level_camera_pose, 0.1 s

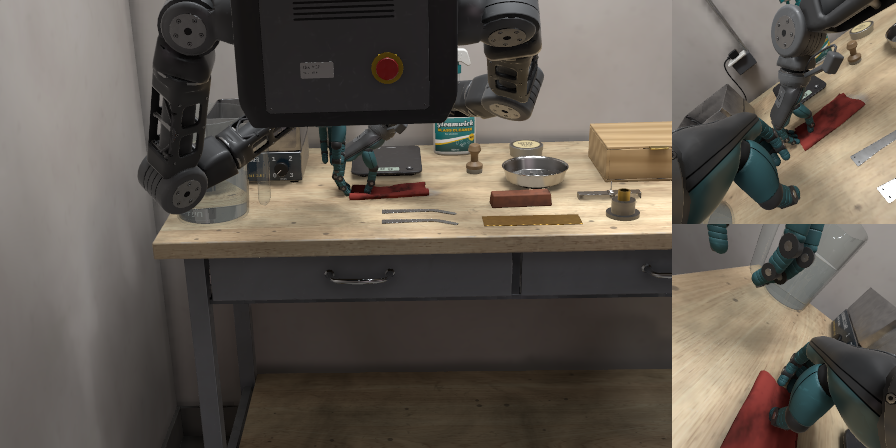R 18 707 2045, 1 100 -1, -100 1 3, 30, tips 15 24 124, 21 69 125, 4 68 125, -13 70 121. L -23 603 1921, 0 100 -1, -4 -1 -100, 36, tips 15 -21 124, 21 -72 125, 4 -73 125, -13 -72 121. Base. Camera 1622, -2 36 93, 100 4 0
R504677761501600499400501503030t500500500i500500500m500500500r500500500 L494651730500600499496499400036t500500500i500500500m500500500r500500500 B500500500

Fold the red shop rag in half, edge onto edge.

R505678761501600499400501503030t500502500i500500501m500501500r500497500 Lm500499500
